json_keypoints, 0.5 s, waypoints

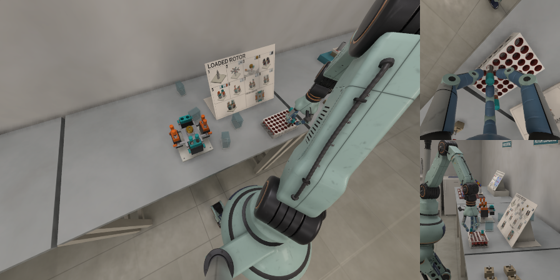R 251 -386 101, 0 0 -100, 96 27 0, 28, tips 0 -22 147, 19 10 146, -19 11 147. Base. Camera 32 182 665, 45 -21 -87, -42 -91 0
{"arm": {"points": [251.2, -385.8, 220.9, 228.3, -392.4, 101.0, 274.1, -379.5, 100.9], "thumb": [0.0, -21.8, 146.9], "index": [19.0, 10.3, 146.1], "middle": [-18.9, 10.9, 146.8]}, "base": [0.0, 0.0, 0.000]}

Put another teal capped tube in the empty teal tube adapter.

{"arm": {"points": [251.1, -385.7, 220.9, 241.5, -388.5, 100.9, 260.7, -383.1, 100.9], "thumb": [0.0, -13.0, 146.0], "index": [9.2, 5.7, 145.2], "middle": [-10.6, 6.4, 145.0]}, "base": [0.7, 0.2, 0.000]}
